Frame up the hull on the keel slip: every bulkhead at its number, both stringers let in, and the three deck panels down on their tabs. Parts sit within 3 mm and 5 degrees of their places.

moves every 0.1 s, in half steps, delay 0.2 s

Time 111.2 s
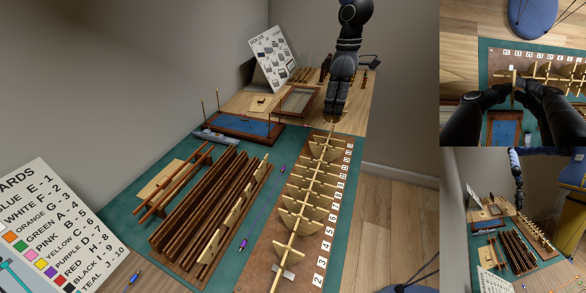C536 R583589406494599491448489415000t500489675i515511677m485511677e658456481

hold
R501498498
hold
hold
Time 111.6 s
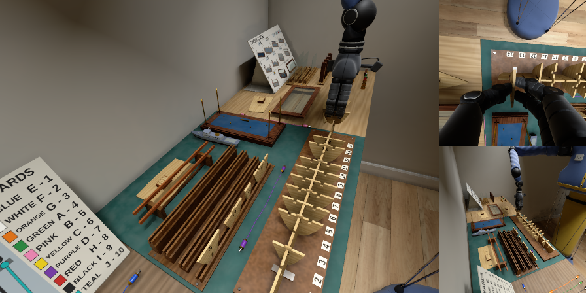C536 R584591407494599491447489416000t500489675i515511677m485511677e659457481

R501500498
R502502500
R502508500
R501514498
R501516496
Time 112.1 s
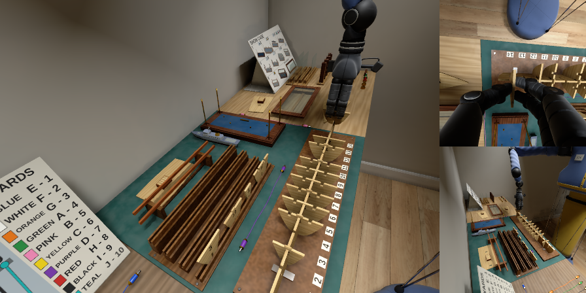C536 R584592407494599491447489416000t500489675i515511677m485511677e659457481

R501514498
R501508498
hold
hold
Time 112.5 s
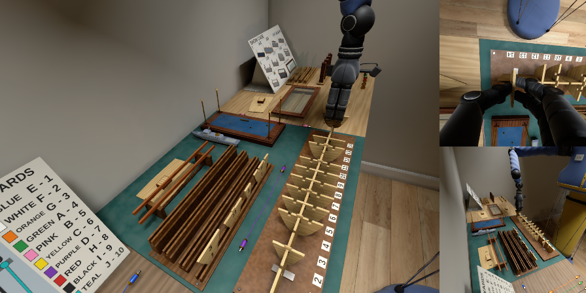C536 R584596407494599491447489416000t500489675i515511677m485511677e658459481

hold
R501498498498500500500
R501500498
R502504500
R501508498
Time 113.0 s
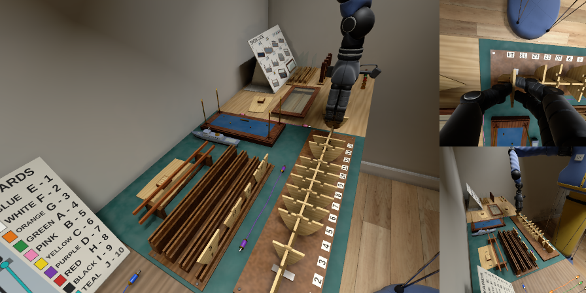C536 R584596407494599491447489416000t500489675i515511677m485511677e659459481

R501514498
R501514498
R501508498t500523488m500480490
hold
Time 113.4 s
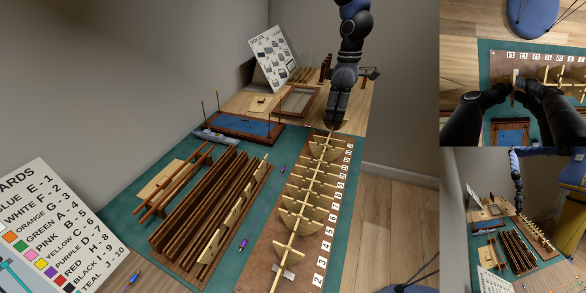C536 R585598407494599490447489416000t500489675i515511677m485511677e658460480

hold
R500498498
hold
hold
hold
R500498498
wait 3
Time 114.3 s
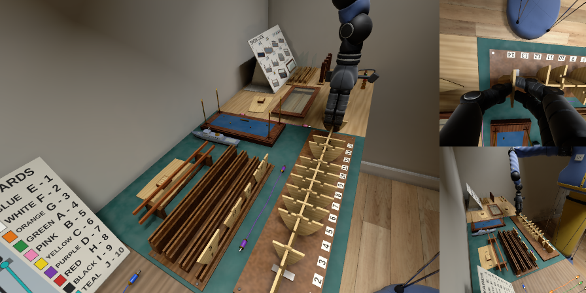C536 R584599408494599490447489416000t500489675i515511677m485510677e658460480

Rt500512495i500490496m500490496
Rt500499500i500499500m500499500
Rt500498500i500501500m500501500
Rt500497500i500502500m500502500
Rt500497500i500503500m500503500
Rt500494501i500505500m500505500
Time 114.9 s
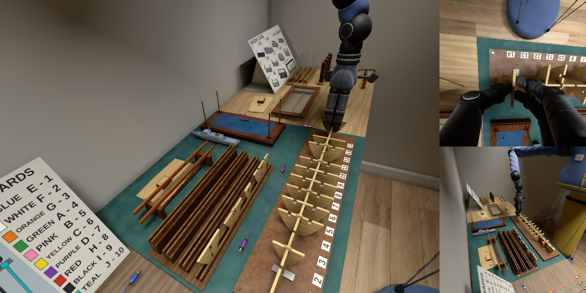C536 R584599408494599490447489416003t500487676i515512678m485512678e658460480

Rt500493501i500505500m500505500
Rt500492502
Rt500492502
Rt500492502
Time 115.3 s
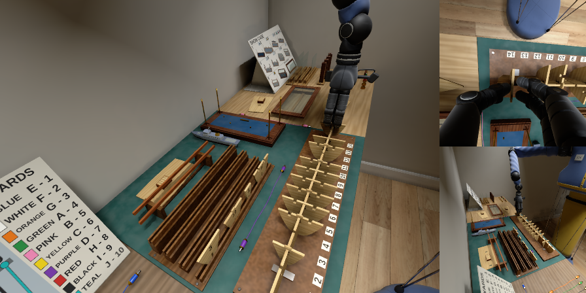C536 R584599408494599490447489416012t500483675i515518678m485518678e658460480

R500488498500498500500t500492502e504492501
R499470496500496500500e504482501
R480460486500484500500t500499501
R454464472500466500500t500503500
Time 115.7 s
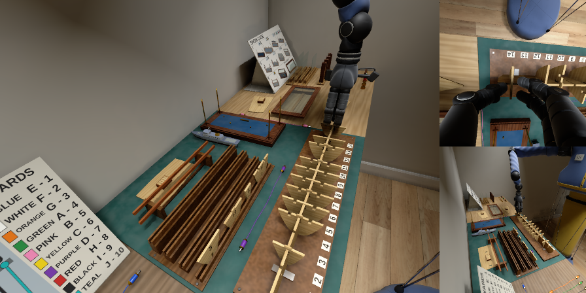C536 R584598408494599490448488415019t500477677i515518678m485518678e658460480

R426478459502452500500t500504499
R410490452502444500500t500503499
R406496447502440500500e370498475
R406498447500440500500t500501500e372496468
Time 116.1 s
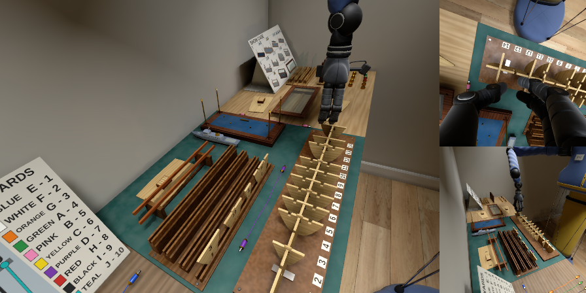C536 R573592401496599489472489405017t500478677i515518678m485518678e647457479

R406496445500440500500e372498460
R406496445500440500500e375494455
R404494446502440501500
R404496446502440501500
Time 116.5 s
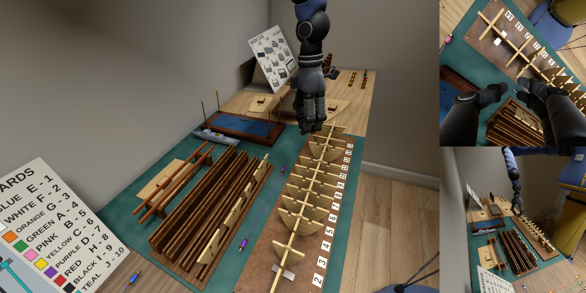C536 R553592391502599489516489402016t500480677i515518678m485518678e618457472

R408496445500442500500
R413496450500444500500
R421500456500450502500e411490440
R430506460500456502500
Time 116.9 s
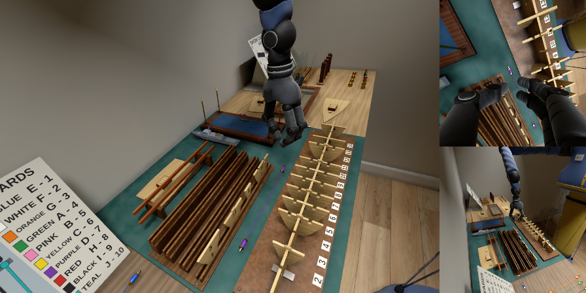C536 R533592379507599491556489418016t500480677i515518678m485518678e593455460

R449516469500462502500
R468532481502468501500
R485536489500478502500
R494530493500488502500
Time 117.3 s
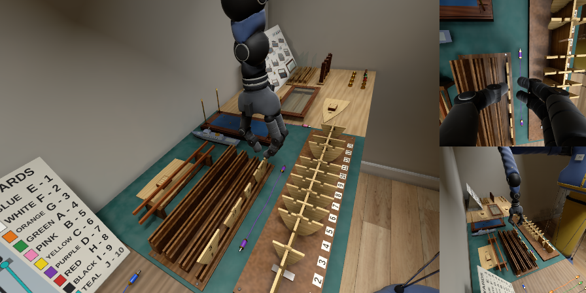C536 R519595372509599493579489440016t500480677i515518678m485518678e576454448

R501518498500494502500
R503508497
hold
hold
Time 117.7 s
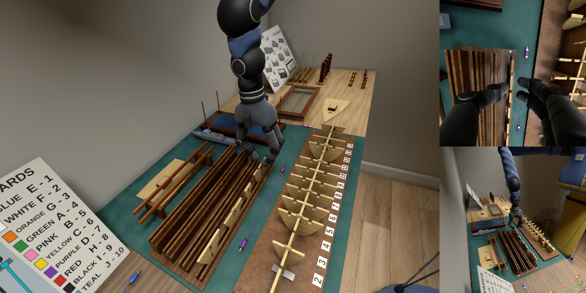C536 R518601371509599494584489447016t500480677i515518678m485518678e572458444

hold
R501508498
R501518498
R502526500
R502524500
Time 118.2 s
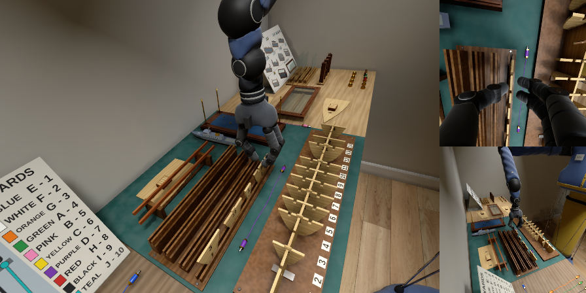C536 R518602371509599494584490447016t500480677i515518678m485518678e572458444

R502520500
R501514498
R501506498
R501500498
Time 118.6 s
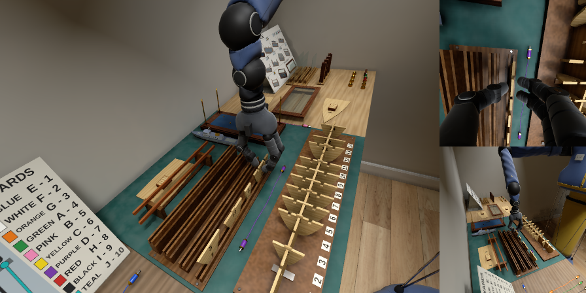C536 R518608372509599494584490447016t500480677i515518678m485518678e572463443

hold
hold
Rt500505500i500495500m500495500
hold
Rt500505500i500495500
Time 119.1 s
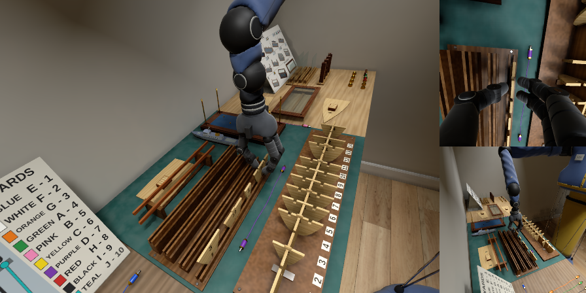C536 R518609372509599494584490447015t500481677i515518678m485518678e572463443

Rt500505500i500495500m500495500
Rt500505500i500495500m500495500
Rt500505500i500495500m500495500
Rt500505498i500497499m500497499
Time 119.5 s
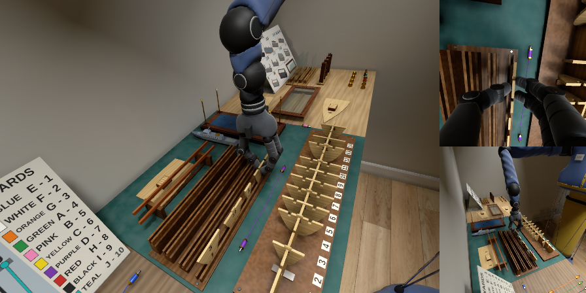C536 R518608372509599494584490447003t500487677i515512678m485512678e572463443

Rt500514493i500489495m500490495
Rt500523487i500482491m500483491
Rt500525486i500480490m500480490
R501486498t500525486i500479490
R501468498
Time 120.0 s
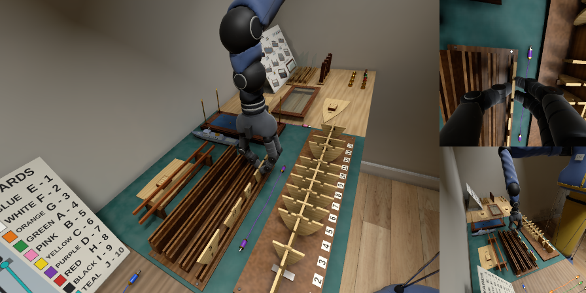C536 R518609372509599494584490447000t500489676i515510678m485510678e572463443

R501446498500510500500
R503434497500526498500
R503426497500540498500
R506424499502550500500e530472528
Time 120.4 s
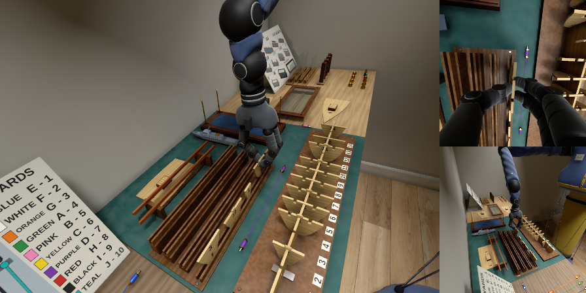C536 R518601372508599494581490443000t500489676i515510678m485510677e573460445

R520434499500556500500e539478533
R543452500500558500500e549492537
R562470499500560498500e555504540
R574486500500560498500e565514544
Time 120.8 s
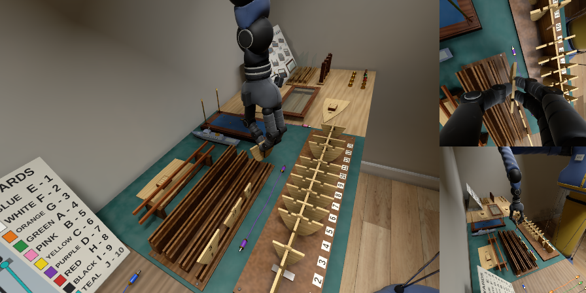C536 R523586372505600491550490414000t500489676i515510678m485510677e582454453

R577496501500558500500e566520541
R574498500500558500500e565518539
R574498500500558498500e562518534
R574498500500558498500e562516532
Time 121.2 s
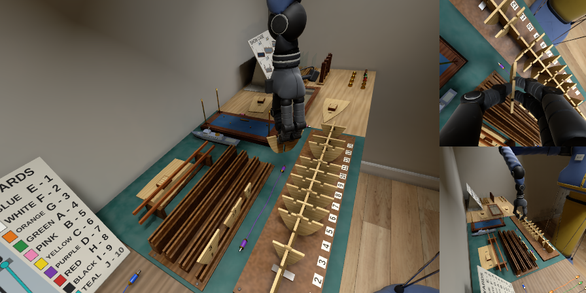C536 R536584373501600490514490402000t500489676i515510678m485510677e592456460

R574498498500556500500e561514530
R573500496500556500500e558516527
R565500496500550500500e551510524
R555504499500542498500
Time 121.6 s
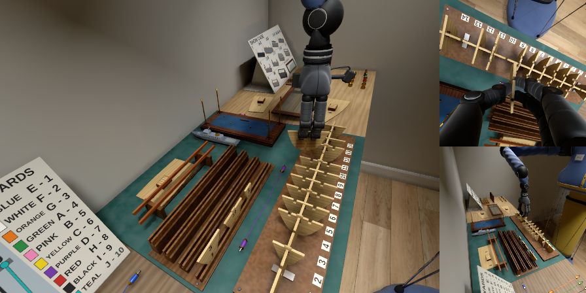C536 R551584373496599490472490404000t500489676i515510678m485510677e604459466

R541508498500530498500
R526514498
R512512499500504500500
R506504499
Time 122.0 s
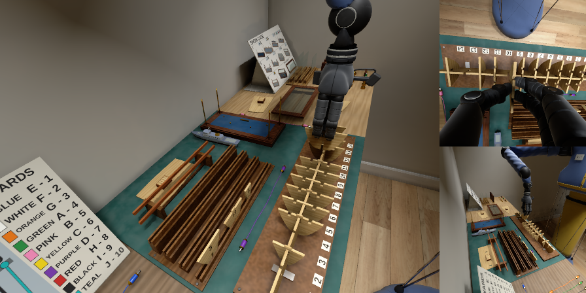C536 R562587373494599491447490416000t500489676i515510678m485510677e613462470

hold
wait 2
R501500498
R501502498
R503508497
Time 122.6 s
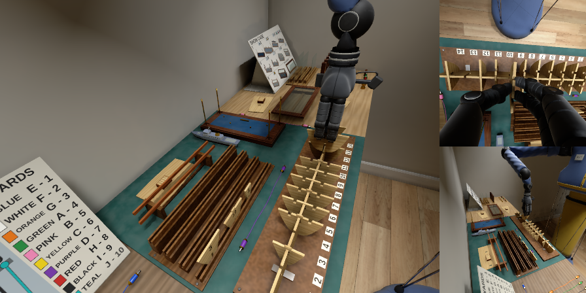C536 R563587373494599491447489416000t500489676i515510678m485510677e614463470

R503516497
R501524498
R501528498
R501524498
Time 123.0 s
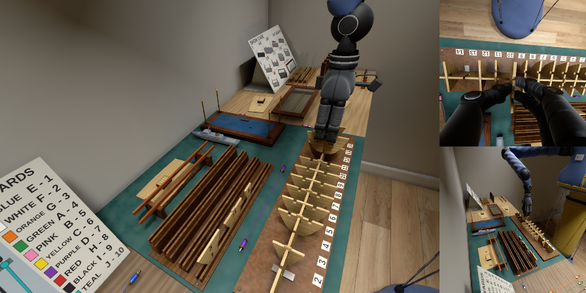C536 R563590373495599491447489416000t500489676i515510678m485510677e614464470

R501520498
hold
hold
hold
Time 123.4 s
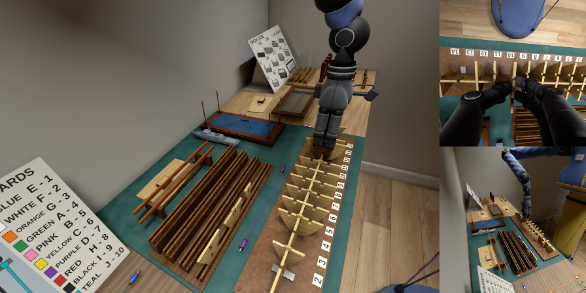C536 R563596373495599491447490416000t500489676i515510678m485510677e614468469

hold
R500500498498500500500
R500502498
R500504498
R501506496
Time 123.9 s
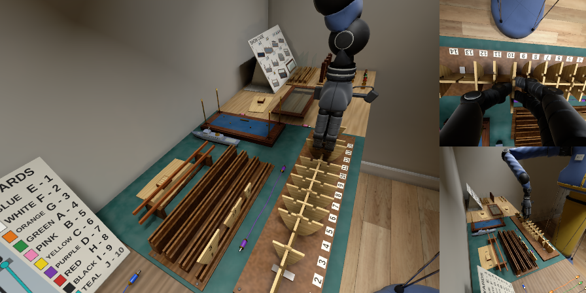C536 R563596374494599490447489416000t500489676i515510678m485510677e615469469

R501510496
R501512498
R501508498
Rt500524488i500479490m500480491
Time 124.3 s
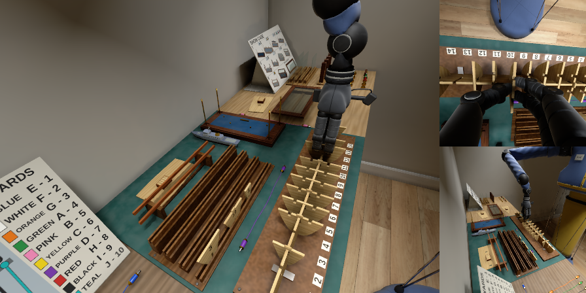C536 R563598373494599490447489416000t500489676i515510678m485510677e615470469

hold
hold
Rt500518491i500484492m500485493
Rt500506497i500494498m500495498
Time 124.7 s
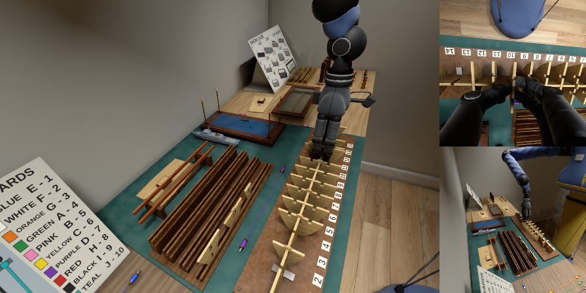C536 R563599374494599490447489416000t500489676i515510678m485510678e615470469

Rt500499500i500501500m500501500
Rt500498500i500502500m500502500
Rt500497500i500503500m500503500
Rt500496500i500504500m500504500
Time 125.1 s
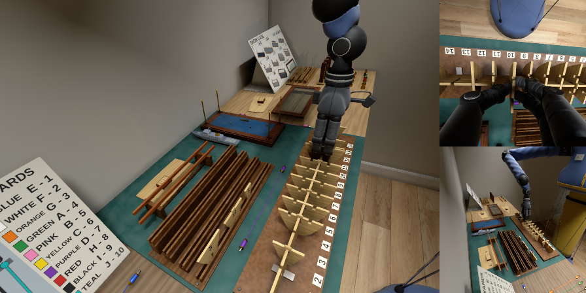C536 R563599373494599490447489416002t500488676i515512678m485512678e615470469

R501498498t500493500i500506500m500506500
Rt500492501m500504500
Rt500492501
Rt500493501m500501500
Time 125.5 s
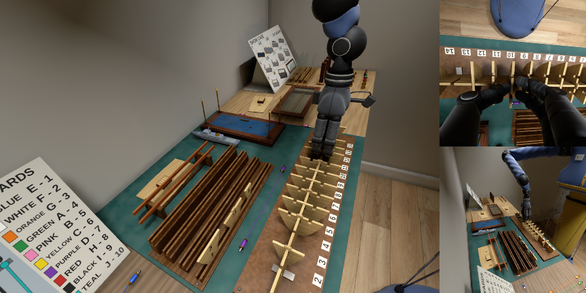C536 R563599373494599490447489416013t500482676i515517678m485517678e615470469

R501496498e503492503
R499480496500498500500t500496501
R494464491500494500500
R476462477500484500500t500503500
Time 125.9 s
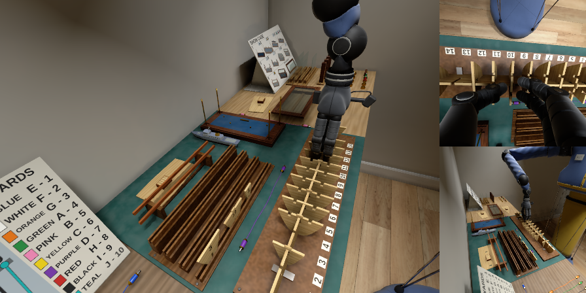C536 R563599374494599490447489416019t500477676i515519678m485518678e614470469

R453472460500472500500
R426486444502460500500e409494459
R411494434502454500500t500502500e391492445
R403496427500450500500e391494436
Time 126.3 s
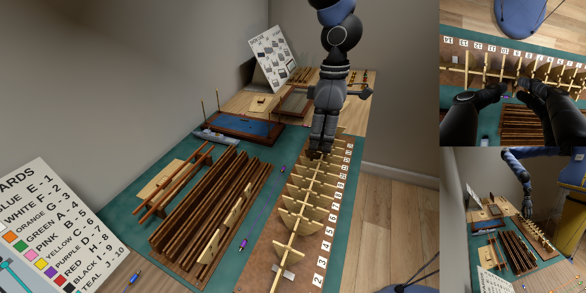C536 R554592366496599489465488407017t500479676i515519678m485518678e602466464

R403496425500450500500e397496433
R403494425500450502500e396494423
R403494425500448502500e399490418
R401494426500448502500
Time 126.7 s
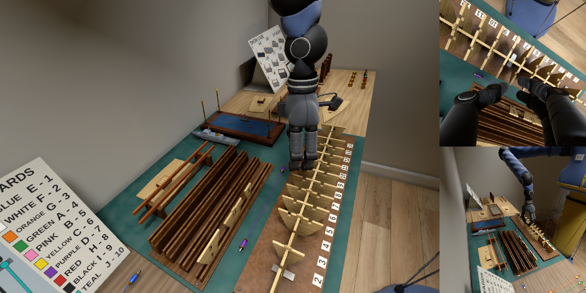C536 R535592353500599489496489401016t500480676i515519678m485518678e584465453

R401498424500448502500
R401498424500450502500
R401498426500450502500e418486401
R406498429500452502500e423484398
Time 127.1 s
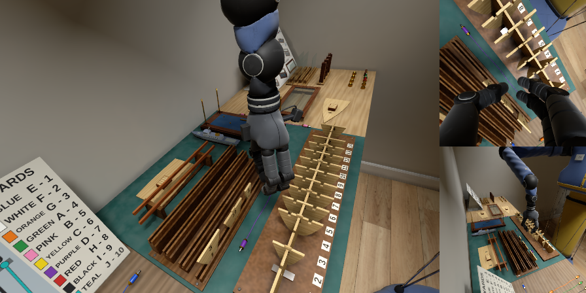C536 R514592337504599489534489407016t500480676i515519678m485518678e563463434

R413496431500454502500e432484400
R422498437500458502500
R428498444500462502500
R438504451500468502500
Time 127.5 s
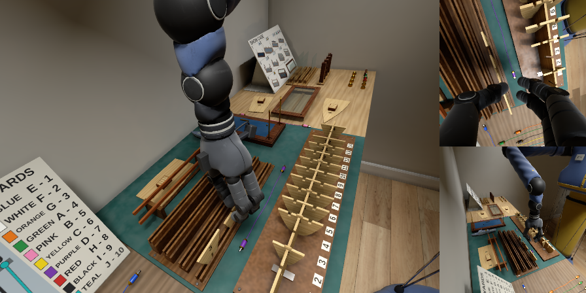C536 R495592322508599491564488424016t500480676i515519678m485518678e546460412

R451514461500472502500
R468528473501476504500
R482534484501482504500
R494532493500490502500
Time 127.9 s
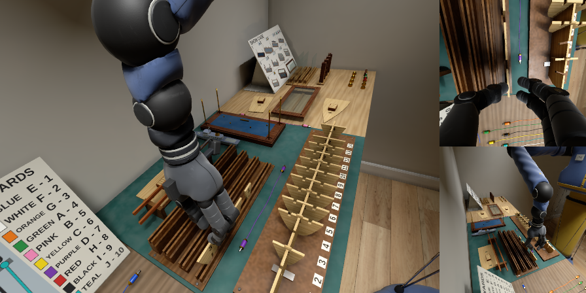C536 R482595313509599494580489441016t500480676i515519678m485518678e537459394

R500524498500494502500
R501512498
hold
hold
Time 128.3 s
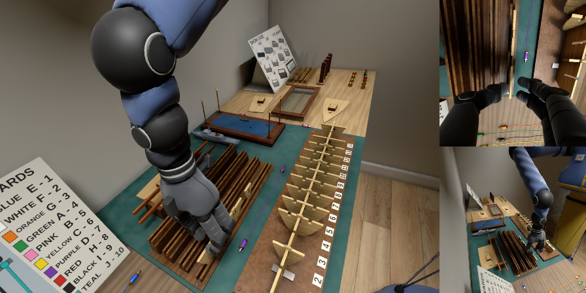C536 R481601312509599494584490447016t500480676i515519678m485518678e536463389

hold
R501510498
R501520498
R503526497
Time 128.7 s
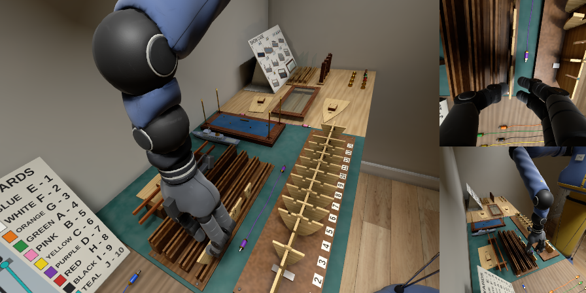C536 R480602312508599494584490447016t500480676i515519678m485518678e536463389

R501524498
R502522500
R502516500
R502508500
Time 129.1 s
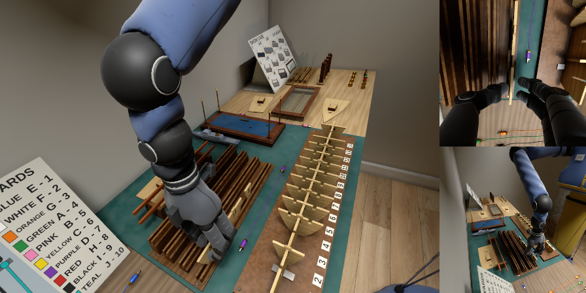C536 R481608312509599494584490447016t500480676i515519678m485518678e536467388

hold
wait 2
Rt500505500i500494500m500495500
hold
Rt500505500i500494500
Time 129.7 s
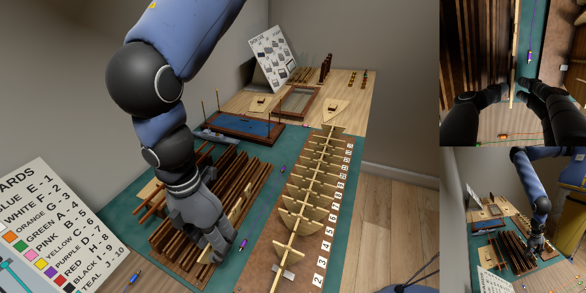C536 R481609312508599494584490447016t500480676i515519678m485518678e536468388

Rt500505500i500494500m500495500
Rt500505500i500494500m500495500
Rt500505500i500494499m500495500
R501488498t500504498m500497499
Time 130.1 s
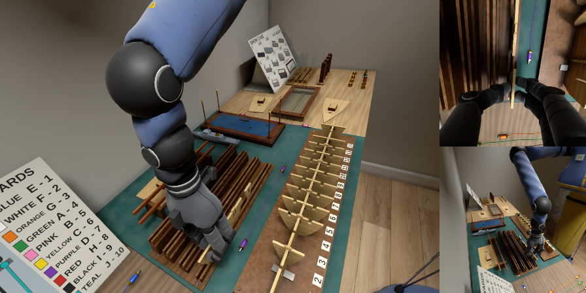C536 R481609312508599494584490447003t500486677i515512679m485513678e536468388

R501470498t500514493i500488494m500490495
R501448498500510498500t500523487i500481490m500483491
R501432498500526498500t500526485i500479489m500480490
R501424498500540500500t500525486
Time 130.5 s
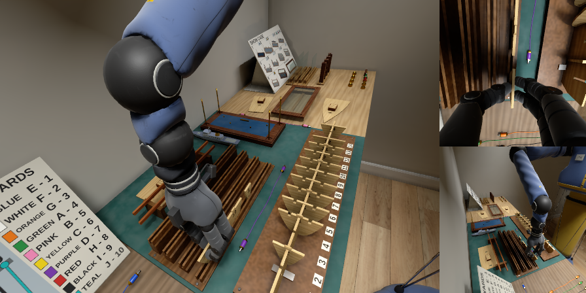C536 R481605312508599494584490447000t500488676i515510678m485511678e536465390

R506424499502552500500
R522434499500558498500e516490541
R543452500500558498500e523498550
R562472501500558500500
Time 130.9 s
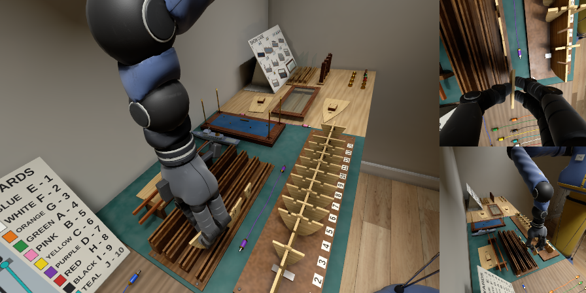C536 R481591312506600492567490426000t500489676i515509678m485510678e538461396

R574488500500558500500
R578496499500558498500
R578500499500558498500
R576498498500558498500e528526538
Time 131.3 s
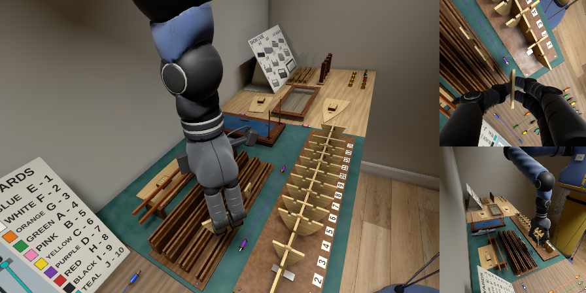C536 R493584313502599490530490405000t500489676i515509678m485510678e544463408

R576498498500558498500
R574498498500558500500
R574500498500556500500e520516524
R567502498500550498500e510492516
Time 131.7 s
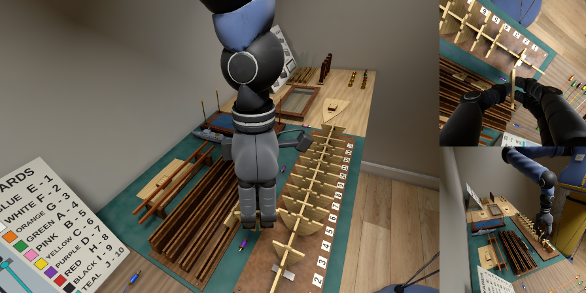C536 R509584313498599490488489401000t500489676i515509678m485510678e550469417

R555502497500542498500e504486509
R541508498500530498500e506500507
R527514500501514498500e505510505
R515514500e505514503
